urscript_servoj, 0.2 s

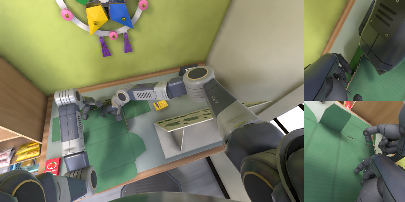R joints -8 68 -108 53 103 -29 -32, 449 182 866, 0 0 -100, 12 99 0, 48, tips 15 4 124, 15 90 126, 6 44 74, -10 40 66, -21 39 59. L joints 17 15 -7 93 0 -84 -21, 466 293 895, -24 22 -95, -96 11 27, 30, tips 16 -16 107, 16 -78 107, 6 -44 74, -10 -40 66, -21 -39 60. Torso joints 690. Base. Head -6 57. Camera 99 -7 1538, 54 -5 -84, -10 -99 0
servoj([-0.1460, 1.1919, -1.8827, 0.9219, 1.7975, -0.5010, -0.5583]) # right
rq_move(127) # right
set_thumb([0.015, 0.004, 0.124]) # right
set_index([0.015, 0.090, 0.126]) # right
set_middle([0.006, 0.044, 0.074]) # right
set_ring([-0.010, 0.040, 0.066]) # right
set_little([-0.021, 0.039, 0.059]) # right
servoj([0.2976, 0.2555, -0.1224, 1.6231, -0.0062, -1.4694, -0.3746]) # left
rq_move(175) # left
set_thumb([0.016, -0.016, 0.107]) # left
set_index([0.016, -0.078, 0.107]) # left
set_middle([0.006, -0.044, 0.074]) # left
set_ring([-0.010, -0.040, 0.066]) # left
set_little([-0.021, -0.039, 0.060]) # left
set_torso([0.690])
set_base([0.000, 0.000, 0.0000])
set_head([-0.1003, 0.9989])

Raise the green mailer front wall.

servoj([-0.1431, 1.1563, -1.8852, 0.9005, 1.7992, -0.4957, -0.5953]) # right
rq_move(137) # right
set_thumb([0.018, 0.001, 0.124]) # right
set_index([0.016, 0.079, 0.126]) # right
servoj([0.2967, 0.2553, -0.1241, 1.5980, -0.0116, -1.4755, -0.3758]) # left
set_index([0.015, -0.078, 0.110]) # left
set_torso([0.688])
set_base([0.000, 0.000, 0.0002])
